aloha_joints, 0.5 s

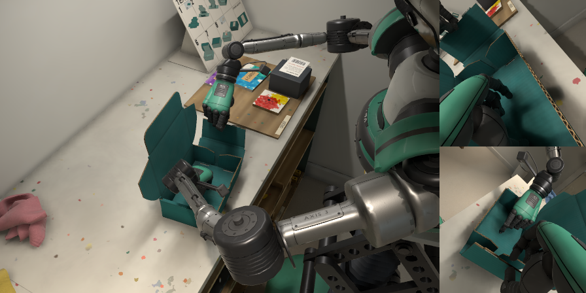R joints 46 53 -53 94 100 -66 -62, 450 -166 121, 0 7 -100, 6 100 7, 6, tips 17 27 108, 19 52 108, 6 45 63, -10 43 56, -22 42 51. L joints 71 29 -100 76 112 -42 -65, 453 15 16, 1 -1 -100, 8 100 -1, 48, tips 13 -4 123, 15 -91 125, 6 -43 74, -10 -40 66, -21 -39 60. Torso joints 333. Base. Camera 230 690 906, 18 -69 -70, -96 -28 2
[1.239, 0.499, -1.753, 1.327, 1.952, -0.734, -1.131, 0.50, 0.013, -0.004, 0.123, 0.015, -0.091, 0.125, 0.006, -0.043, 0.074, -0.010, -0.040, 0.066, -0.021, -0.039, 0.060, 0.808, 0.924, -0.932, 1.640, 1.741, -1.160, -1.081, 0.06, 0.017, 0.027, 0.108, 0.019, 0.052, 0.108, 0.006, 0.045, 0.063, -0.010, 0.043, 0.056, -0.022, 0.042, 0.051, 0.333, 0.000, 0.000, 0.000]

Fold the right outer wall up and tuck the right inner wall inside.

[1.225, 0.476, -1.772, 1.290, 1.939, -0.735, -1.132, 0.35, 0.012, -0.007, 0.123, 0.016, -0.085, 0.125, 0.007, -0.043, 0.075, -0.010, -0.040, 0.066, -0.021, -0.038, 0.060, 0.653, 1.064, -0.757, 1.423, 2.204, -1.283, -1.539, 0.38, 0.016, 0.011, 0.113, 0.016, 0.079, 0.109, 0.006, 0.044, 0.074, -0.010, 0.039, 0.064, -0.021, 0.039, 0.058, 0.332, 0.000, 0.000, 0.000]
